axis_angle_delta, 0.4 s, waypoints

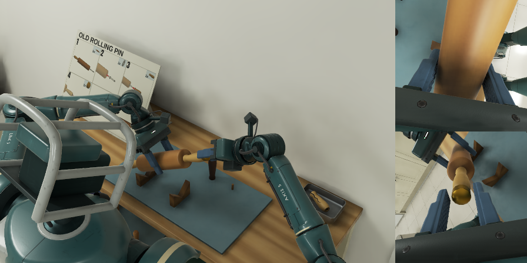R 439 -92 1127, 13 81 -57, 70 -49 -53, 33. L 463 59 1007, -9 -56 -82, -99 15 0, 54. Base. Camera -371 -533 1957, 67 39 -63, 50 -87 -1

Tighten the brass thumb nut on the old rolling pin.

right position: -0.1 0.0 0.1; rotation: -0.11 -0.80 0.59 1.7; gripper: 0.0
left position: 0.0 0.0 0.2; rotation: -0.97 -0.23 0.09 0.1; gripper: 4.4
base: 0.0 0.0 0.0
